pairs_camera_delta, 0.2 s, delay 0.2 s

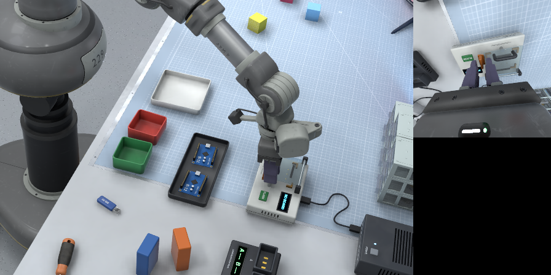R 143 78 1430, 2 74 68, 28 -66 70, 20. Camera 1862, 9 -71 -70

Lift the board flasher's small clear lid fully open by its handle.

position x=-1 y=-25 z=-15 rotation rx=+1.3 ry=+9.0 rz=+5.6
